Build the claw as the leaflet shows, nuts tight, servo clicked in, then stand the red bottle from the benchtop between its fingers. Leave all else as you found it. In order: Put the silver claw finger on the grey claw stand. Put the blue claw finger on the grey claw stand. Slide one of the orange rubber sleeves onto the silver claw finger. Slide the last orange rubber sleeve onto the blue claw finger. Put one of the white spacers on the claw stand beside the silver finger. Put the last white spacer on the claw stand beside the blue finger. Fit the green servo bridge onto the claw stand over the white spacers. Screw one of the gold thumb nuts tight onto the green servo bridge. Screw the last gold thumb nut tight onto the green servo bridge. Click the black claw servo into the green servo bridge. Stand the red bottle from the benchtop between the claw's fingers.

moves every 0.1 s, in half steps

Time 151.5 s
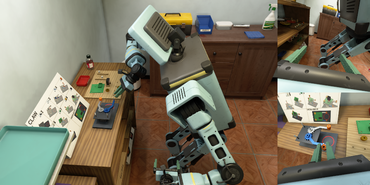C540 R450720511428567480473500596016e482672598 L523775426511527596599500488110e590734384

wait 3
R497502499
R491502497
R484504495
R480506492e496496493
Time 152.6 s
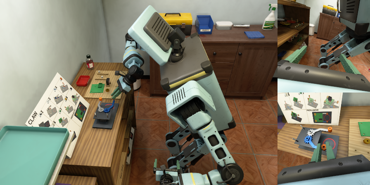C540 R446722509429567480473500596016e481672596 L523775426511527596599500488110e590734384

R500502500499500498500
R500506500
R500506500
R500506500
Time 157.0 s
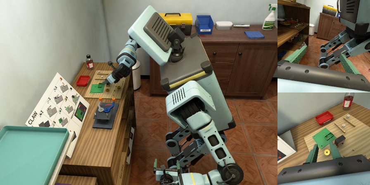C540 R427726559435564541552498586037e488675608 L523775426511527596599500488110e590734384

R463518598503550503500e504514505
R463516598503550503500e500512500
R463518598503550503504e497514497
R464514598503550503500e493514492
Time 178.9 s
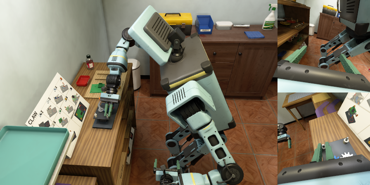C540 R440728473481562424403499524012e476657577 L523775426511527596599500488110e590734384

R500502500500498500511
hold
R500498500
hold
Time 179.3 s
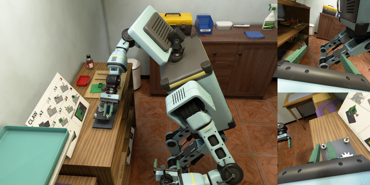C540 R440728473481562424403499523023e476658578 L523775426511527596599500488110e590734384

hold
hold
hold
R501488502
R500474506500502500500
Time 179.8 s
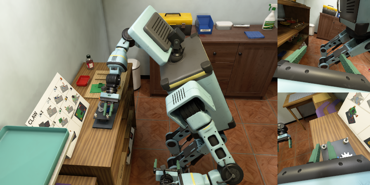C540 R440726473481562424403499523023e476658578 L523775426512527596599500488110e590734384

R499456517500504500500
R497446530501508497507
R491458557501520497500
R484478579503530497511
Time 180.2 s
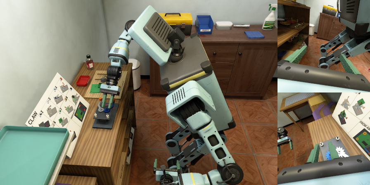C540 R439717483473563427406500534036e481647583 L523775426511527596599500488110e590734384

R483494571503528497500
R488504552501522497500
R489510544501518497500
R488508542501516497500
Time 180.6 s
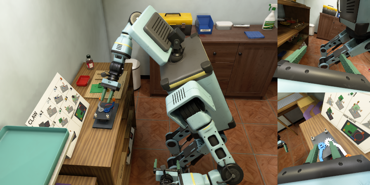C540 R437717493464564432412501547036e489631578 L523775426511527596599500488110e590734384

R488506542501516497507e511484501
R488506540502516499500e507496515
R490508535502516499500e505504522
R493510532502514499500e504508524
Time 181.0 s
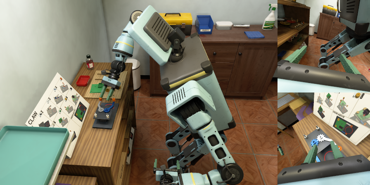C540 R434719503457565438419502559043e491630581 L523776426512527596599499488110e590734384

R492506532502514499500e504506526
R492506534503514497500e504508526
R492506534501514497500e504508526
R490508541502516499507e505512530
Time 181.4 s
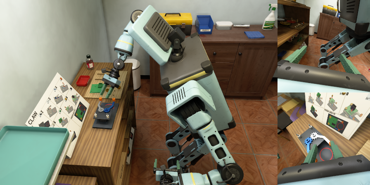C540 R432720510451566444426502567046e492632586 L523775426511527596599500488110e590734384

R485512564503526497500e510516543
R482518586503534495506e516522556
R478520602503540497500e520526561
R478524608505544496507e520530561
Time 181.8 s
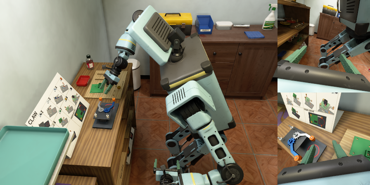C540 R428724529440569459446503584063e495636598 L523775426511527596599500488110e590734384

R479522610504544494500e521532558
R477522611504544494507e521540558
R477520611504544494500e521552558
R478520608505544496505e524558560
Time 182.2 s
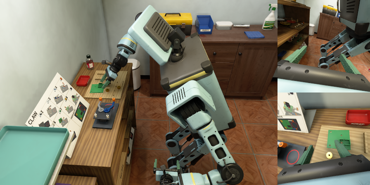C540 R424728551434572480473502596071e500645611 L523775426511527596599500488110e590734384

R482520600503542497500e521564552
R483518590503536497500e521560546
R489516563503524497500e514544529
R494516533502514499500e504528513
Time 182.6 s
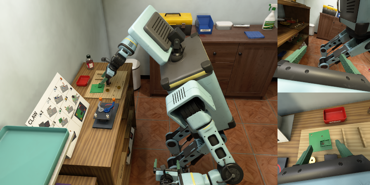C540 R420733570433574499500500600076e504657621 L523775426511527596599500488110e590734384

R499510511e499518504
R499502503500502500504
hold
hold
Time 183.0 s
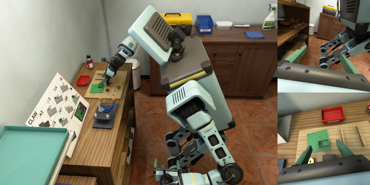C540 R420733571433574501501500600080e504659621 L523775426512527596599500488110e590734384

R499500498500500500497
hold
hold
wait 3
R496508499501500502496
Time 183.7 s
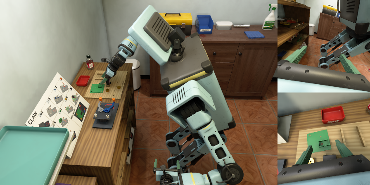C540 R420733571433574501501500600077e504659621 L523775426511527596599500488110e590734384

R489514499501500502487e494516500
R479524499e487532498
R474532498499500503500e485540499
R478530497e487536498
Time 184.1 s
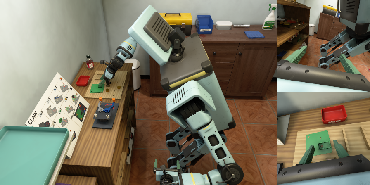C540 R416737571433574501502500600064e501665621 L523775426511527596599500488110e590734384

R485524499e493530498
R491518499e496526501
R494512500500500500503e498518501
R498512501e501508502
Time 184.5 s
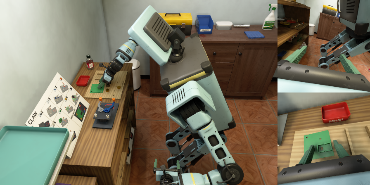C540 R413743570432574501501501600067e500671620 L523775426511527596599499488110e590734384

R498502501500500500495
hold
R502500499500500500469
hold
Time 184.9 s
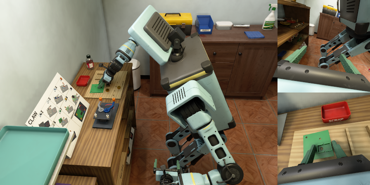C540 R413743571432574501501500600055e500671620 L523775426512527596599499488110e590734384

R500500500
hold
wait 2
R500488500
R500472500
